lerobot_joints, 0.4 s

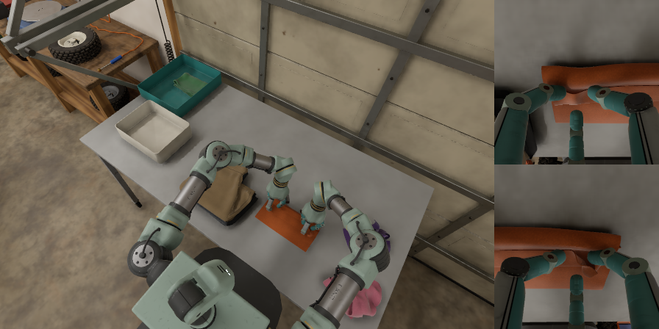R joints 97 12 -122 73 -87 84 -33, 527 -76 845, -21 0 -98, -49 -86 11, 32, tips 0 -24 147, 21 12 146, -21 12 146. L joints 98 13 -124 73 -85 82 -35, 530 94 847, -21 0 -98, 48 -87 -10, 32, tips 0 24 147, 21 -12 146, -21 -12 146. Torso joints 345. Base. Camera 30 -130 1959, 45 33 -83, 58 -81 0
{"right_j1.pos": 96.9, "right_j2.pos": 11.6, "right_j3.pos": -122.2, "right_j4.pos": 72.7, "right_j5.pos": -86.8, "right_j6.pos": 83.7, "right_j7.pos": -32.8, "right_grip.pos": 23, "right_thumb_x.pos": 0.0, "right_thumb_y.pos": -24.1, "right_thumb_z.pos": 146.8, "right_index_x.pos": 20.8, "right_index_y.pos": 12.2, "right_index_z.pos": 146.4, "right_middle_x.pos": -20.7, "right_middle_y.pos": 12.0, "right_middle_z.pos": 146.2, "left_j1.pos": 98.2, "left_j2.pos": 13.3, "left_j3.pos": -124.2, "left_j4.pos": 73.3, "left_j5.pos": -85.0, "left_j6.pos": 82.4, "left_j7.pos": -35.1, "left_grip.pos": 22, "left_thumb_x.pos": 0.0, "left_thumb_y.pos": 24.1, "left_thumb_z.pos": 146.6, "left_index_x.pos": 20.5, "left_index_y.pos": -11.7, "left_index_z.pos": 146.1, "left_middle_x.pos": -20.7, "left_middle_y.pos": -12.2, "left_middle_z.pos": 146.3, "t1.pos": 344.7, "forward.pos": 0.0, "left.pos": 0.0, "turn_left.pos": 0.0}

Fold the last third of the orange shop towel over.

{"right_j1.pos": 96.9, "right_j2.pos": 11.6, "right_j3.pos": -122.2, "right_j4.pos": 72.6, "right_j5.pos": -86.8, "right_j6.pos": 83.7, "right_j7.pos": -32.8, "right_grip.pos": 13, "right_thumb_x.pos": 0.0, "right_thumb_y.pos": -14.6, "right_thumb_z.pos": 146.8, "right_index_x.pos": 14.5, "right_index_y.pos": 8.0, "right_index_z.pos": 146.5, "right_middle_x.pos": -14.5, "right_middle_y.pos": 8.8, "right_middle_z.pos": 146.3, "left_j1.pos": 98.2, "left_j2.pos": 13.3, "left_j3.pos": -124.2, "left_j4.pos": 73.3, "left_j5.pos": -85.0, "left_j6.pos": 82.4, "left_j7.pos": -35.1, "left_grip.pos": 13, "left_thumb_x.pos": 0.0, "left_thumb_y.pos": 15.6, "left_thumb_z.pos": 146.6, "left_index_x.pos": 14.8, "left_index_y.pos": -8.6, "left_index_z.pos": 146.2, "left_middle_x.pos": -14.5, "left_middle_y.pos": -8.0, "left_middle_z.pos": 146.4, "t1.pos": 344.7, "forward.pos": 0.0, "left.pos": 0.0, "turn_left.pos": 0.0}
